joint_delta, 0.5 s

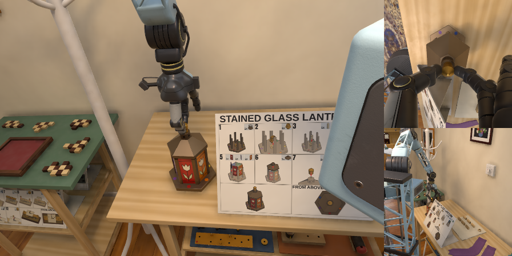R joints -22 67 -26 102 62 26 -2, 701 -1 230, 1 0 -100, 69 -72 0, 19, tips 0 -23 175, 30 108 170, 0 20 178, -30 95 176. Torso joints 889. Camera 143 308 680, 69 -42 -60, -59 -79 -13

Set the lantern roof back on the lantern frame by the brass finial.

R500510504495499491497485t500519492i500501499m500473488r500500500
